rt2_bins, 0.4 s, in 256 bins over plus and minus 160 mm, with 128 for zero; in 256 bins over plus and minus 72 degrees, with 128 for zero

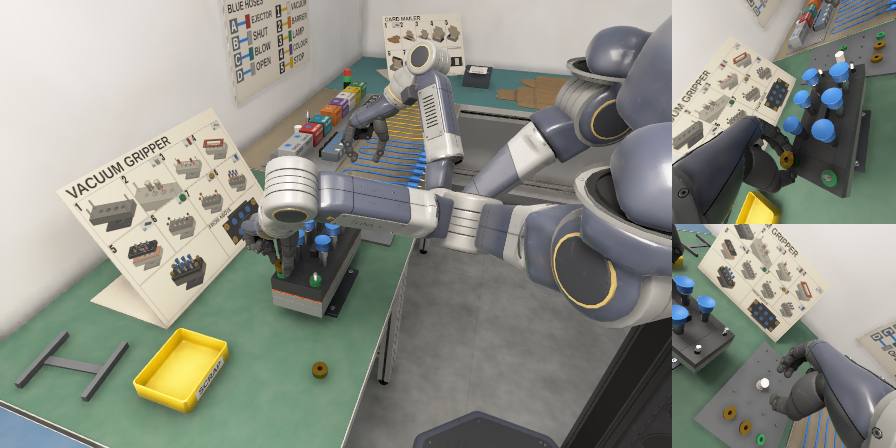R 490 -248 993, 1 0 -100, 98 21 1, 32, tips 15 23 124, 24 70 125, 7 70 126, -10 40 66, -21 39 60. L 515 95 938, 0 0 -100, -76 64 0, 23, tips 15 -27 125, 24 -64 126, 7 -66 125, -10 -40 66, -21 -39 59. Base. Camera 210 572 1411, 32 -75 -57, -92 -40 0

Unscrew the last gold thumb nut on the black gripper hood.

0 128 128 128 128 128 128 169 128 128 128 128 128 128 128 128 128 128 128 128 128 128 128 128 128 128 128 128 153 242 129 123 126 128 132 126 128 130 127 128 128 128 128 128 128 128 128 128
